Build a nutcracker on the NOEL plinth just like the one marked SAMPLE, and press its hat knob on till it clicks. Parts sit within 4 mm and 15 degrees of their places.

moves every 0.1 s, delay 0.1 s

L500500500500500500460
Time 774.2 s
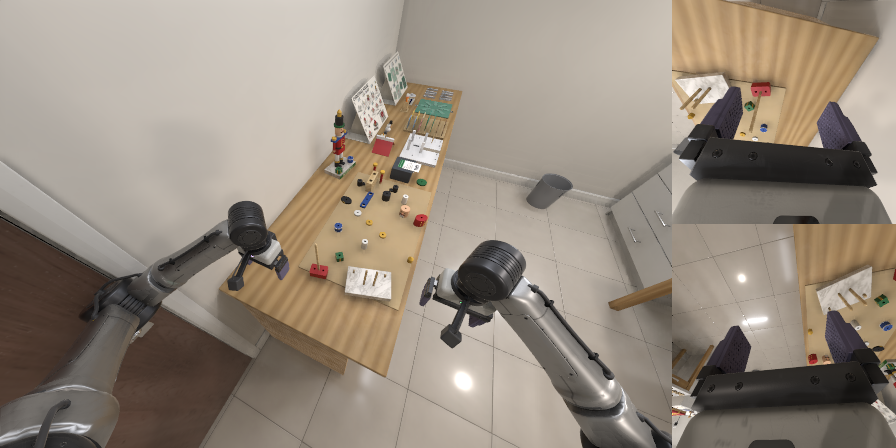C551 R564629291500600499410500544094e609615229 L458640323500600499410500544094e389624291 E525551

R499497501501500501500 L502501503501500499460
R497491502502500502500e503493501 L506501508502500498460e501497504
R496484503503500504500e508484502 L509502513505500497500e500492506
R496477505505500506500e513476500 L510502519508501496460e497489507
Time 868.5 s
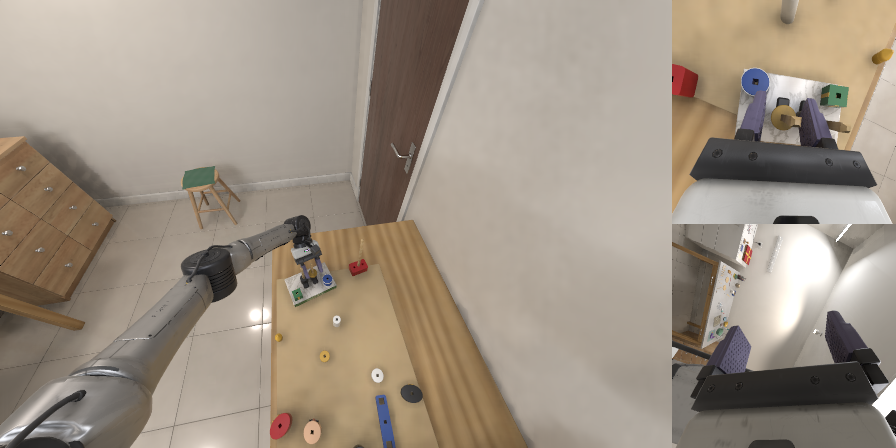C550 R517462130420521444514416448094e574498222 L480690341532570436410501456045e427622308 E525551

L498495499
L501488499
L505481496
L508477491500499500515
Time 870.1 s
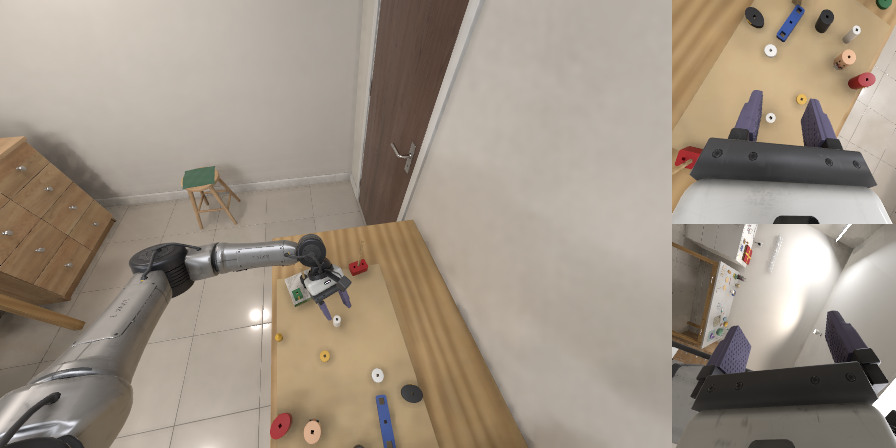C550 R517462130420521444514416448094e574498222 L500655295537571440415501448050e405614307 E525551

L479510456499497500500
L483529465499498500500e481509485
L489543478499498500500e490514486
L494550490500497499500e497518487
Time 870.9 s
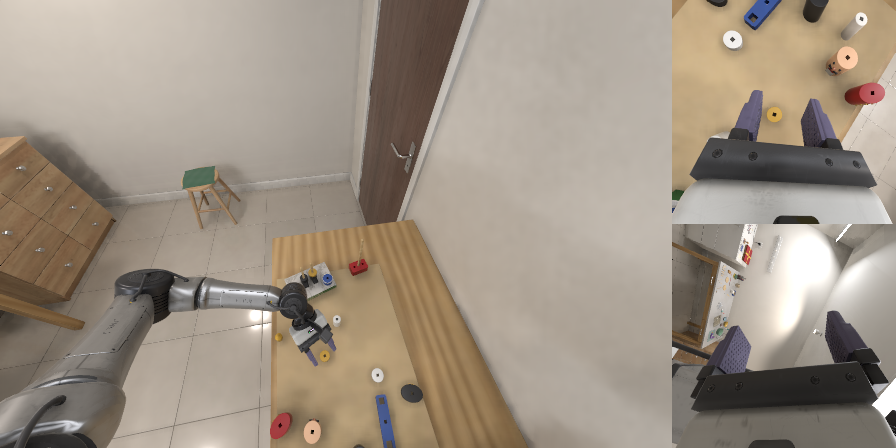C550 R517462130420521444514416448094e574498222 L491683276542570442419501441050e394624296 E525551

L501520501501499500500
L501512501
L500507500500499500500
L500503500
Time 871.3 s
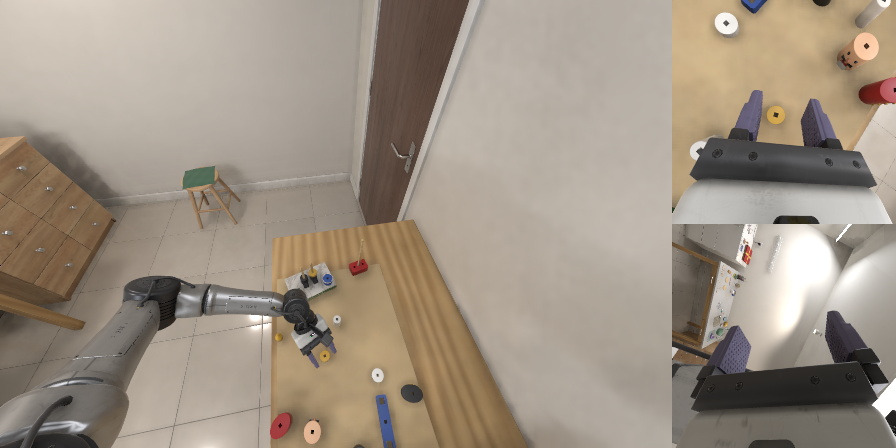C550 R517462130420521444514416448094e574498222 L491691276543570443419501441050e396628294 E525551

hold
L501500501
hold
hold
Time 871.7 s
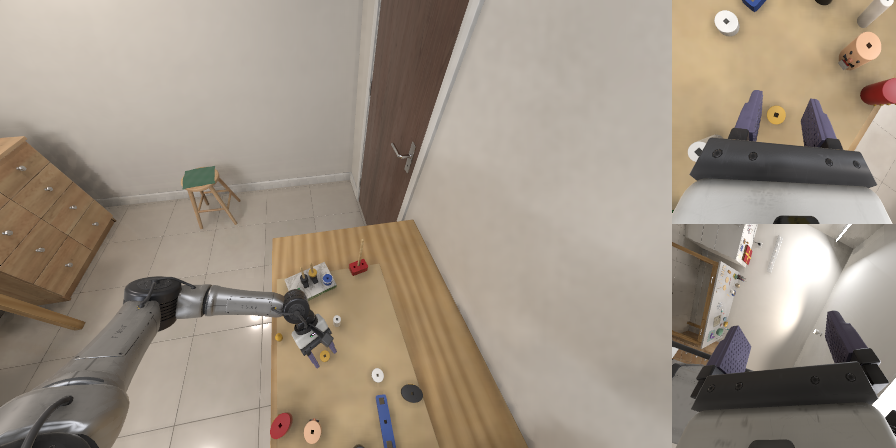C550 R517462130420521444514416448094e574498222 L491692276543570443420501440050e396628293 E525551

hold
L502505499
L504511499500499501500
L504517500
L503522501
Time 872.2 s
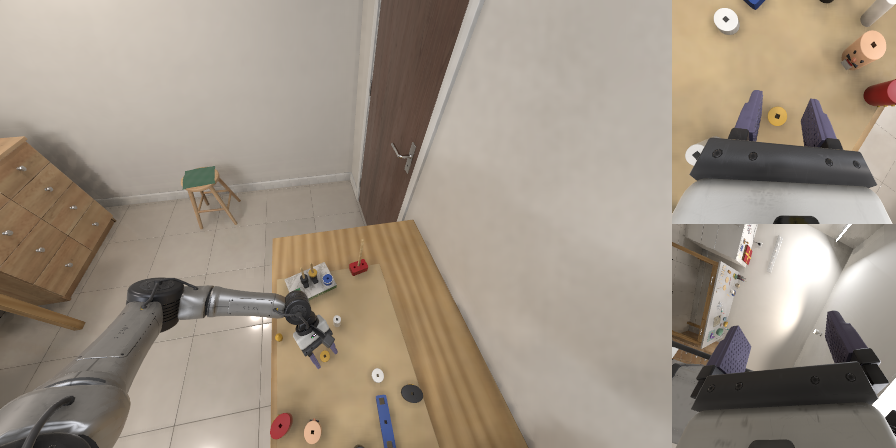C550 R517462130420521444514416448094e574498222 L492694276543570443420500440050e397630293 E525551

L502522501
L502518500
L501512500
L500506500
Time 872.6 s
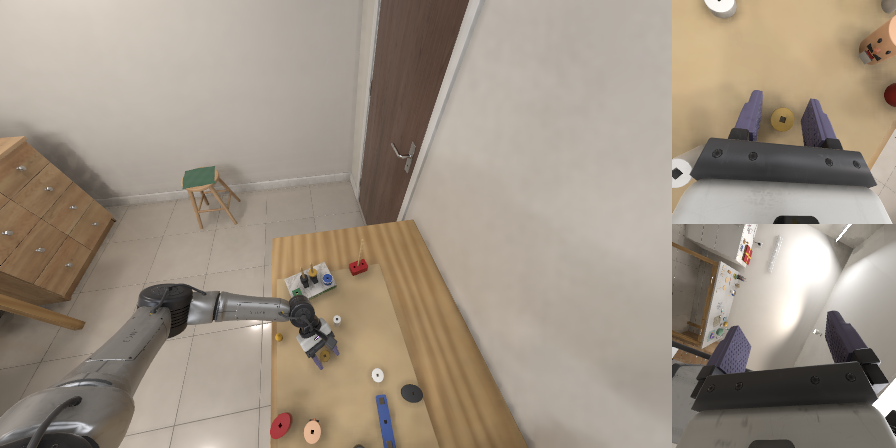C550 R517462130420521444514416448094e574498222 L493703276543570443420500440050e401634291 E525551

hold
hold
L501500500500499500476
hold
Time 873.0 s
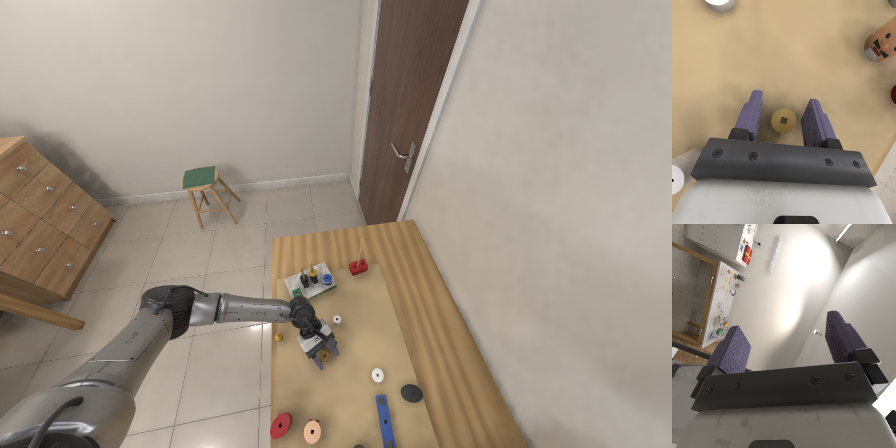C550 R517462130420521444514416448094e574498222 L493705276543570443420500439050e401635291 E525551

L500500500
hold
hold
hold
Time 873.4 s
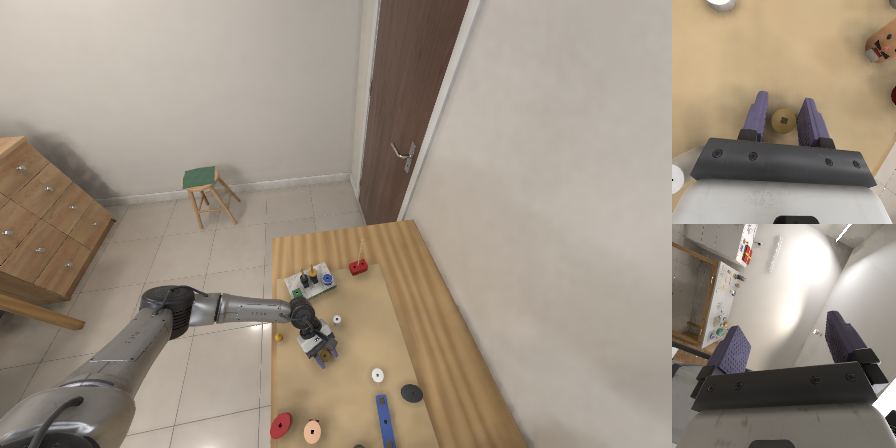C550 R517462130420521444514416448094e574498222 L493705276544570444421500439034e401635291 E525551

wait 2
L500499500
L499494501
L498488502
L497485506500496500500
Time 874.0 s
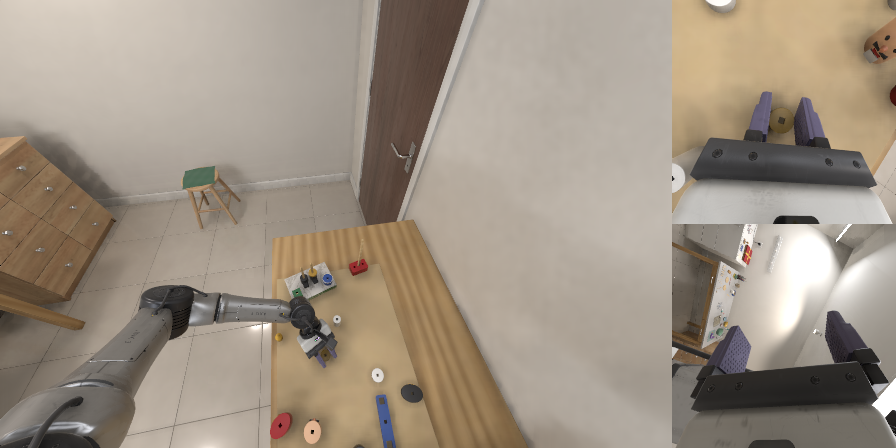C550 R517462130420521444514416448094e574498222 L493704276544570444421500439031e401634291 E525551

L495484510500491500500
L493484514500488500500
L491485516500486500500
L492488514500488500500
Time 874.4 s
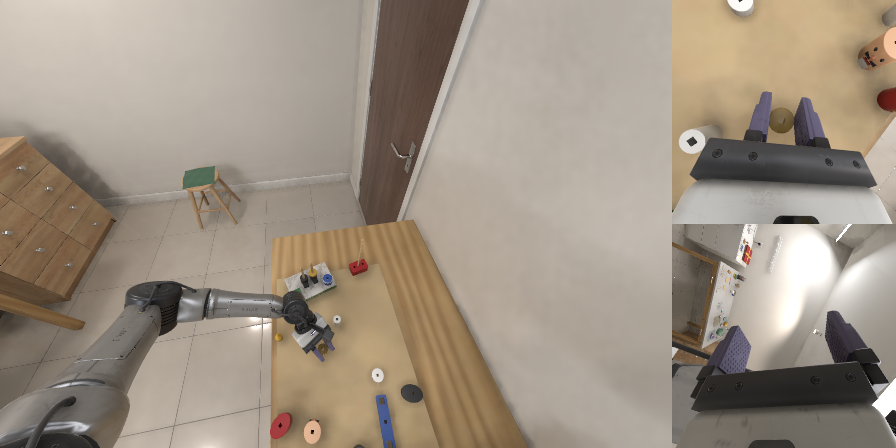C550 R517462130420521444514416448094e574498222 L491697280550570449428500430031e395630292 E525551

L494493510500492500500
L498497506
hold
hold
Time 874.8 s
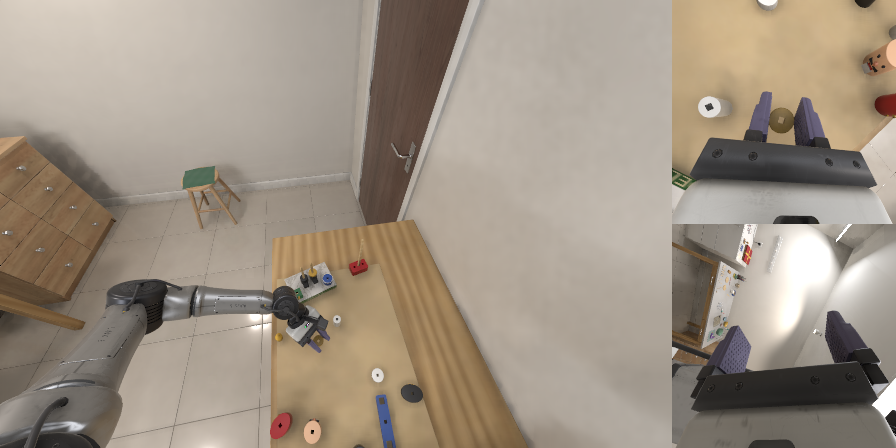C550 R517462130420521444514416448094e574498222 L489693285556571456438500422031e390627291 E525551

hold
L498497504500496500500
L495494509500492500500
L491491514500489499500
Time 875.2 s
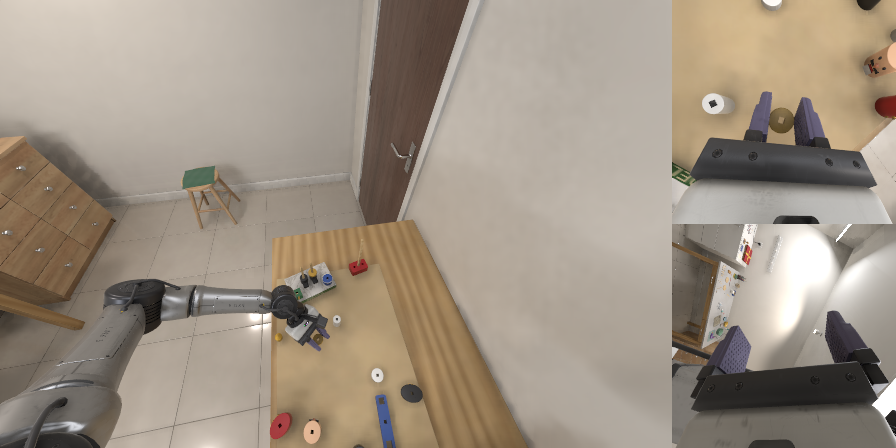C550 R517462130420521444514416448094e573498222 L488692286557571458441500419031e389626291 E525551

L489489518500487499500
L487488521500484500500
L486487523500483500500
L485486524500482500500
